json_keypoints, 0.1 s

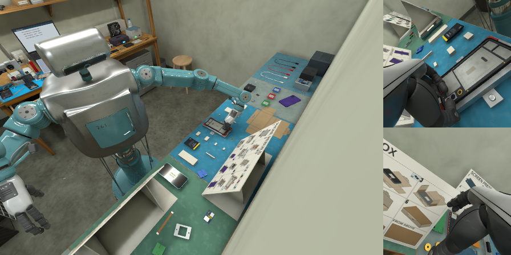R 448 -288 299, 0 0 -100, 100 0 0, 96, tips 15 -12 123, 21 106 124, 4 106 125. L 364 595 22, -5 -2 -100, -29 96 0, 8, tips 17 -31 106, 18 -63 108, 6 -43 73. Base. Camera 861 -7 846, -57 38 -73, 57 82 -2
{"right": {"points": [447.9, -288.3, 418.5, 389.9, -288.4, 298.5, 505.9, -288.4, 298.5], "thumb": [15.0, -11.9, 123.1], "index": [21.2, 105.6, 124.2], "middle": [4.0, 106.2, 125.3]}, "left": {"points": [369.6, 596.8, 142.2, 360.1, 608.0, 22.3, 368.0, 581.6, 22.4], "thumb": [17.5, -30.6, 106.4], "index": [17.9, -63.2, 107.7], "middle": [6.4, -43.2, 73.2]}, "base": [0.0, 0.0, 0.000]}

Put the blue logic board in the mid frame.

{"right": {"points": [447.8, -288.4, 418.6, 389.8, -288.5, 298.6, 505.8, -288.4, 298.6]}, "left": {"points": [370.0, 599.9, 157.1, 362.0, 612.7, 37.2, 370.3, 584.8, 37.2], "thumb": [17.5, -29.3, 106.5], "index": [17.8, -64.4, 107.6], "middle": [6.4, -43.3, 73.3]}}
